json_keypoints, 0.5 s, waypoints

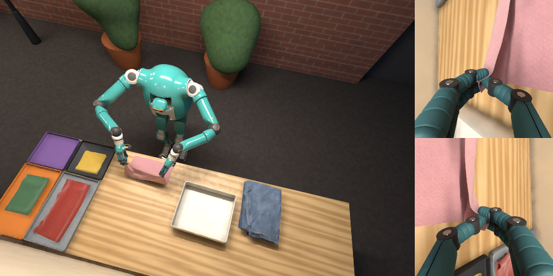R 605 -121 955, 61 34 -71, 76 0 65, 0, tips 0 -3 145, 12 -1 146, -12 6 147. L 622 159 957, 61 -35 -71, -75 2 -66, 0, tips 0 3 145, 12 -1 146, -12 -5 147. Base. Camera 1098 512 2483, -48 -6 -87, -23 97 5
{"right": {"points": [531.5, -161.2, 1040.7, 597.7, -120.5, 948.7, 612.8, -120.5, 961.8], "thumb": [0.0, -3.3, 145.2], "index": [11.5, -0.7, 146.2], "middle": [-11.5, 5.6, 147.5]}, "left": {"points": [548.2, 201.4, 1042.4, 614.1, 159.4, 950.8, 629.2, 159.1, 964.0], "thumb": [0.0, 3.5, 145.0], "index": [11.5, -0.8, 145.8], "middle": [-11.5, -4.5, 146.8]}, "base": [0.0, 0.0, 0.000]}

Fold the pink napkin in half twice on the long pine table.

{"right": {"points": [498.1, -157.9, 1015.8, 563.5, -117.3, 923.2, 578.8, -117.3, 936.2], "thumb": [0.0, 22.7, 127.9], "index": [11.5, -19.7, 135.0], "middle": [-11.5, -17.1, 134.8]}, "left": {"points": [523.4, 206.3, 1017.3, 587.2, 163.3, 924.6, 602.4, 162.8, 937.5], "thumb": [0.0, -21.4, 129.0], "index": [11.5, 18.1, 135.0], "middle": [-11.5, 16.3, 135.8]}, "base": [0.2, 0.2, 0.000]}
